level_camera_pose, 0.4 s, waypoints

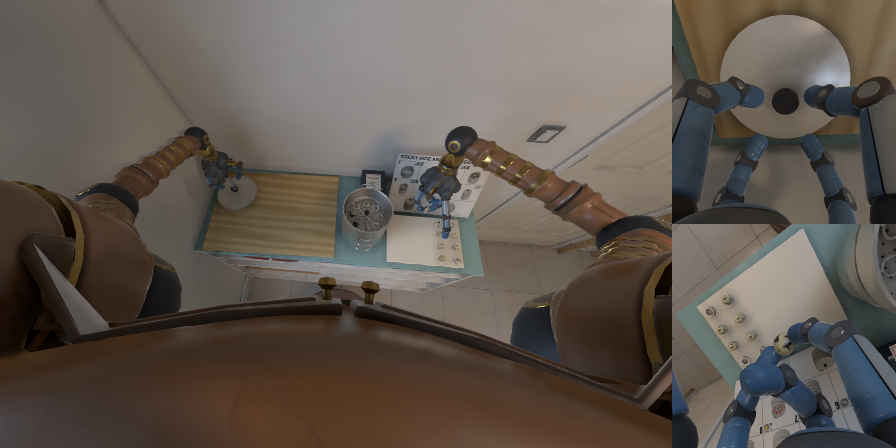R 352 766 398, -1 97 -25, -13 24 96, 96, tips 0 -141 158, 19 0 179, 0 -26 113, -18 -1 179. L -520 927 626, 0 100 0, 64 0 -77, 64, tips 0 42 179, 41 0 179, 0 -41 179, -41 0 179. Base. Camera 1051, 0 92 39, 100 0 0
R588692349499597475487524596096t500500500i500500500m500500500r500500500 L370732406500600500564500423064t500500500i500500500m500500500r500500500 B500500500

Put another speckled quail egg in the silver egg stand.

R563692345497597475490524596095i488500493r513500493 Li501500500r500500501
